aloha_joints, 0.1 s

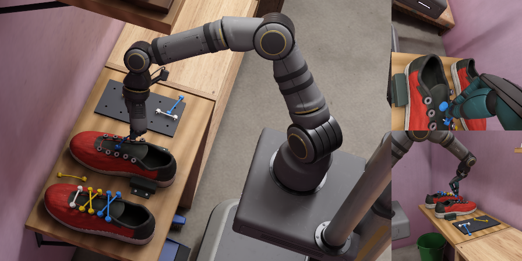R joints 37 40 48 92 2 63 -120, 482 68 132, 23 -3 -97, -48 87 -14, 0, tips 13 34 106, 13 46 106, 5 37 54. Torso joints 458. Base. Camera 217 901 1515, 7 -54 -84, -95 -30 11
[0.654, 0.691, 0.843, 1.608, 0.039, 1.107, -2.087, 0.00, 0.013, 0.034, 0.106, 0.013, 0.046, 0.106, 0.005, 0.037, 0.054, 0.458, 0.000, 0.000, 0.000]

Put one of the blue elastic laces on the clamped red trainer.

[0.696, 0.679, 0.844, 1.676, 0.044, 1.070, -2.119, 0.00, 0.013, 0.047, 0.102, 0.015, 0.035, 0.102, 0.005, 0.037, 0.055, 0.458, 0.000, 0.000, 0.000]
